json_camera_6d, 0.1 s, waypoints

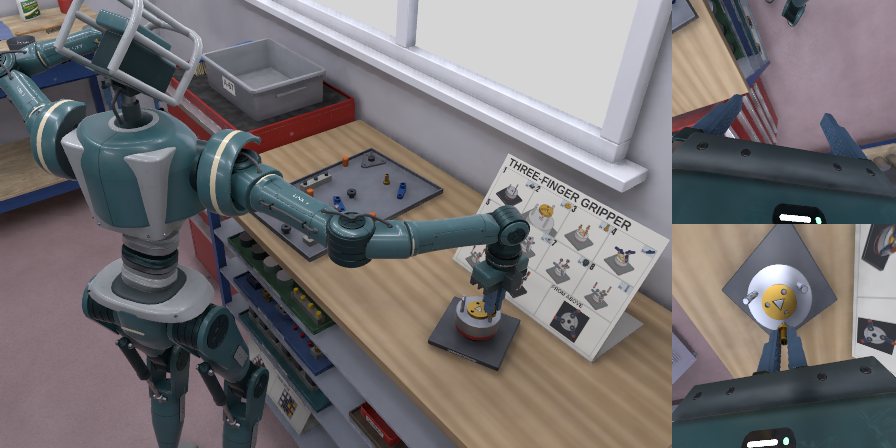R 327 170 1277, 1 80 60, 84 -33 43, 11. L -545 -316 1663, 1 80 60, -100 5 -5, 110. Base. Camera 1023, -1 -80 -60
{"right": {"position": [0.327, 0.170, 1.277], "rotation": [-0.539, -0.498, 0.679, 0.842, -0.326, 0.430], "gripper": 0.011}, "left": {"position": [-0.545, -0.316, 1.663], "rotation": [0.072, 0.599, -0.798, -0.997, 0.052, -0.051], "gripper": 0.110}, "base": [0.000, 0.000, 0.000]}

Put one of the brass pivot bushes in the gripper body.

{"right": {"position": [0.327, 0.172, 1.280], "rotation": [-0.538, -0.501, 0.678, 0.843, -0.330, 0.425], "gripper": 0.000}, "left": {"position": [-0.545, -0.317, 1.663], "rotation": [0.072, 0.599, -0.798, -0.997, 0.052, -0.051], "gripper": 0.110}, "base": [0.000, 0.000, 0.000]}
